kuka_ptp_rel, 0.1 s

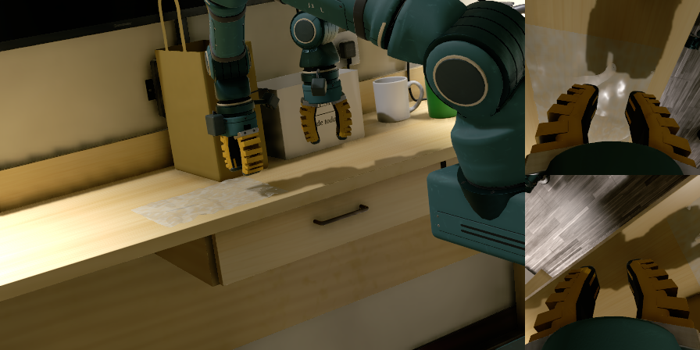R joints -40 60 -20 84 0 48 56, 566 87 89, 0 0 -100, 46 89 0, 33. L joints 18 51 19 84 -44 54 -66, 629 235 56, 0 0 -100, -100 -1 0, 32. Torso joints 22. Camera -754 952 444, 85 -46 -26, -50 -85 -14

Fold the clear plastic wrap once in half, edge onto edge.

R: PTP_REL {A1 -0.72, A2 0.85, A3 -0.76, A4 -1.07, A5 1.32, A6 0.64, A7 3.73}
R: GRIP(30.9)
L: PTP_REL {A1 0.88, A2 -0.73, A3 0.11, A4 0.43, A5 0.14, A6 0.01, A7 -0.85}
L: GRIP(30.0)
